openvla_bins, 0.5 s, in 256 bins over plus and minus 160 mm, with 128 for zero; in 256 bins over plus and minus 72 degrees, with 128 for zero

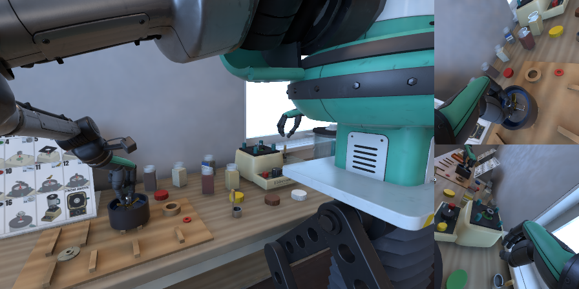R 311 -46 958, -23 94 25, -97 -24 0, 10, tips 15 35 124, 21 59 125, 4 60 125, -12 60 122, -27 62 109. L -243 142 574, 2 97 24, -20 24 -95, 3, tips 14 -33 124, 16 -59 125, 7 -44 69, -10 -40 61, -21 -39 55. Base. Camera 343, -3 -97 -24

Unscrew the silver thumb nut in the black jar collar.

128 128 128 128 128 128 26 128 128 128 128 128 128 128 128 128 128 128 128 128 128 128 128 129 128 127 97 120 0 130 124 126 129 132 126 128 128 124 128 127 125 128 127 126 128 128 128
